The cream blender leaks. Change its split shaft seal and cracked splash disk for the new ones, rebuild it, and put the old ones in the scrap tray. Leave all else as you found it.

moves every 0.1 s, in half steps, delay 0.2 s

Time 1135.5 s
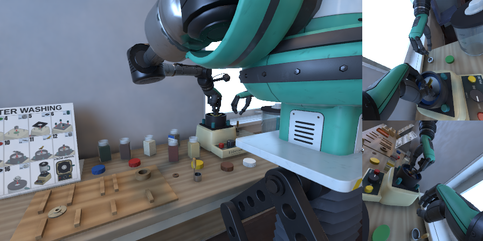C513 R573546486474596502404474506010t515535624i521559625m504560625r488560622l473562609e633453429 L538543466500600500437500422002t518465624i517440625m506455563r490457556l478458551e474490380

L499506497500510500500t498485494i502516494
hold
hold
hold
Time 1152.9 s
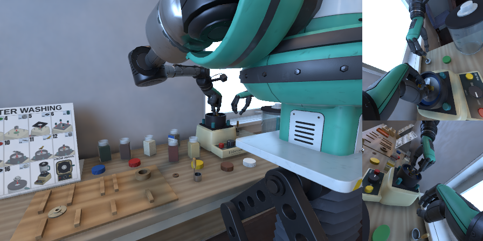C513 R573546486474596502404474506010t515535624i521559625m504560625r488560622l473562609e633453429 L538543466500600500432500427002t518465623i516441624m507455563r490457556l479458551e474491380

hold
hold
hold
L501506498
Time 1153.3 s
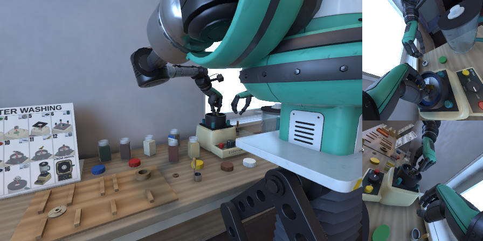C513 R573546486474596502404474506010t515535624i521559625m504560625r488560622l473562609e633453429 L538543466500600500425500433002t517465624i516441624m507455563r490457556l479458551e475492381

hold
hold
L501506498500504500500
L501506498500512500500
L501506498500518500500
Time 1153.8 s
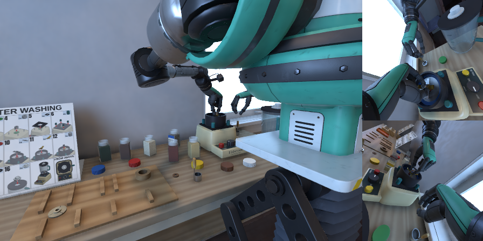C513 R573546486474596502404474506010t515535624i521559625m504560625r488560622l473562609e633453429 L538543466500600500425500434002t517465624i516441624m507455563r490457556l479458551e475492381

L500506500497522501500t496484494
L501508498497522501500
L501506498500522500500
L501506498500516500500
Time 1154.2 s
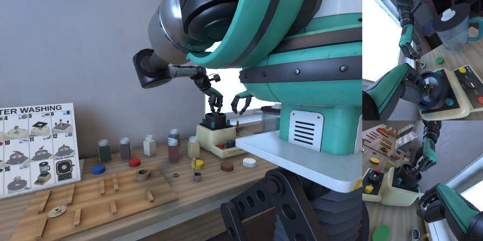C513 R573546486474596502404474506010t515535624i521559625m504560625r488560622l473562609e633453429 L538543466500600500416500446002t517465624i516441624m507455563r490457556l479458551e478492382

hold
hold
hold
hold
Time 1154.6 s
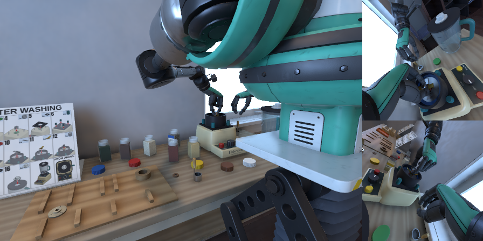C513 R573546486474596502404474506010t515535624i521559625m504560625r488560622l473562609e633453429 L538543466500600500413500450002t516465624i516441624m507455563r490457556l479458551e479493382

hold
L500506500500506500500
L500506500500512500500
L500508500499516502500
L501506498499520502500
L500506500500522500500
L500508500500520500500
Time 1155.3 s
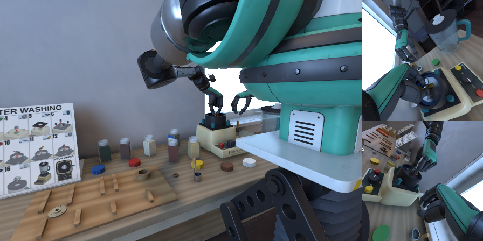C513 R573546485474596502404474506010t515535624i521559625m504560625r488560622l473562609e633453429 L538543466500600500410500457002t516465624i516441624m507455563r490457556l479458551e481493383

L501506498500514500500
L501506498499508502500
hold
hold
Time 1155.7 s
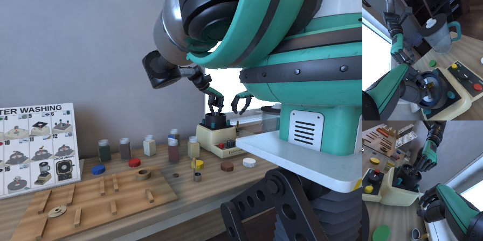C513 R573546486474596502404474506010t515535624i521559625m504560625r488560622l473562609e633453429 L538543466500600500406501467002t516465624i516441624m507455563r490457556l479458551e484492384

hold
hold
L500500500500500500500t498492497i501508497
Lt500501500i500501500
Li500499500
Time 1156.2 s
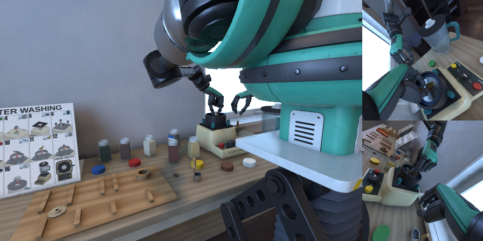C513 R573546486474596502404474506010t515535624i521559625m504560625r488560622l473562609e633453429 L538543466500600500405500468003t516466624i516441624m507455563r490457556l479458551e484492384

Lt500501500i500498500
Lt500501500i500498500
Lt500502500i500498500
Li500498500
Lt500503500i500499500m500500502r500501501l500501501
Lt499503500i499498500m500501506r500502504
L501502498500498500500i499497501m500502507r500501504l500501504
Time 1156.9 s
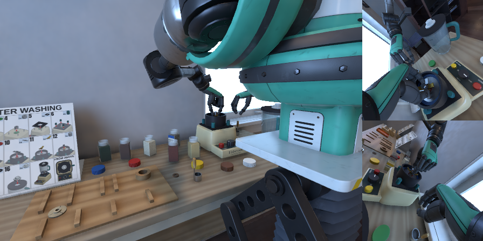C513 R573546486474596502404474506010t515535624i521559625m504560625r488560622l473562609e633453429 L538543466500600500405500468009t516470624i516437624m507455563r490457557l478459551e484492384

L501500498500494500500t499502501m500501506r500502504l500501504
L498498499500492500500m499500505r500501505l501501506
L498494499500484500500r500501505
L498494499500474500500r500499503l500501504
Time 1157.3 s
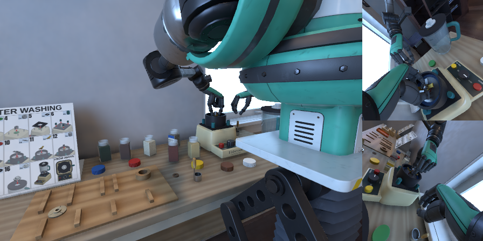C513 R573546486474596502404474506010t515535624i521559625m504560625r488560622l473562609e633453429 L539543466500600500406500465012t515473624i515434625m507457571r490460561l478460555e483493384

L500494500500468500500m500500502r500500502l500500502
L500496500500464500500l500500501
L500498500500462500500
L500498500500462500500
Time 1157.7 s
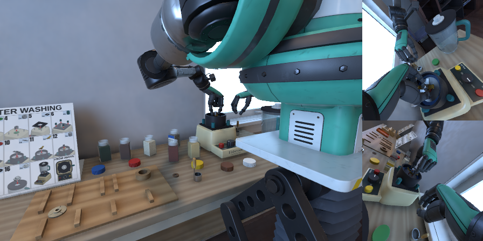C513 R573546486474596502404474506010t515535624i521559625m504560625r488560622l473562609e633453429 L538542466500600500414500449013t515473625i515434625m506457574r490460566l479461560e478493382

L500498500500462500500
L500498500501462498500e482488495
L498500499500462500500
L497498501500462500500
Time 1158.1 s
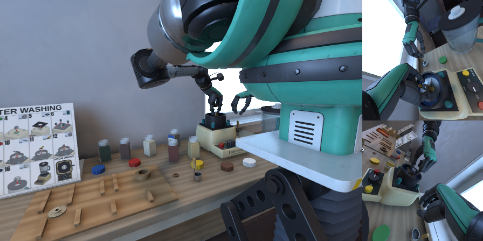C513 R573546486474596502404474506010t515535624i521559625m504560625r488560622l473562609e633453429 L539542466500600500431500428013t515473625i515434625m506457574r490460566l479461560e474492380

L500498500500462500500
L499498502500462500500
L499498502500462500500
L497498501500460500500
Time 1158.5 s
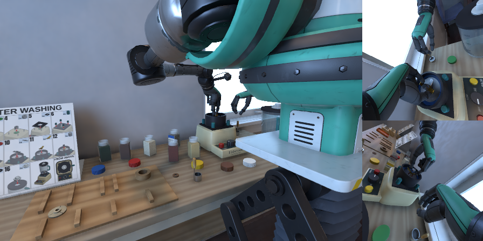C513 R573546486474596502404474506010t515535624i521559625m504560625r488560622l473562609e633453429 L538542466500600500452500412013t515473625i515433625m506457574r490460566l479461560e473490380

L498500499
L498504499500500500500
L500504500500518500500
L500502500500520500500
